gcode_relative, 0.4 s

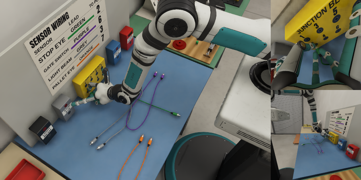R 704 192 61, 83 0 -56, -56 0 -83, 18, tips 0 -16 146, 113 -37 129, 11 13 147, -11 13 147, -113 -37 129. Base. Camera 207 618 958, 30 -49 -82, -86 -51 -1

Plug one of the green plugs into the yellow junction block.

G91 G1 X4.5 Y0.7 Z0.6 A0.0 B0.0 C0.0 S22.7
M100 (middle) -0.9 0.2 0.1
M100 (ring) 0.7 -0.2 -1.2
